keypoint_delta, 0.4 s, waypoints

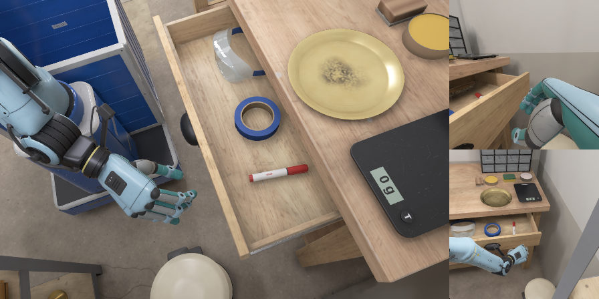R -127 598 180, 63 76 18, 50 -22 -84, 41, tips 18 24 148, 25 83 149, 5 81 149, -15 81 145, -32 106 130. Camera 1370, -6 91 40, 100 6 0

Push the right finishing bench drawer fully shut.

R503530512539464505522467531t499507500i500490500m500492500r500492500l500502500
